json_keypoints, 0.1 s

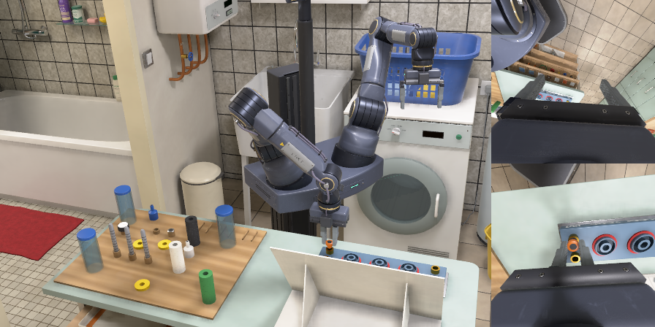R 401 -205 75, 0 0 -100, 76 65 0, 22. L 248 280 353, 17 -11 -98, 56 83 0, 110. Base. Camera 1595 -1024 1125, -80 37 -47, 46 89 -8
{"right": {"points": [401.6, -204.3, 194.8, 385.4, -218.3, 74.9, 417.5, -191.0, 74.8]}, "left": {"points": [227.8, 294.0, 470.4, 284.2, 334.2, 352.8, 210.9, 226.8, 352.8]}, "base": [0.0, 0.0, 0.000]}

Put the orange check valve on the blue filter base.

{"right": {"points": [402.2, -204.3, 182.2, 389.5, -215.3, 62.3, 415.2, -193.6, 62.2]}, "left": {"points": [227.7, 294.0, 470.3, 284.3, 334.2, 352.8, 211.0, 226.8, 352.7]}, "base": [0.0, 0.1, 0.000]}
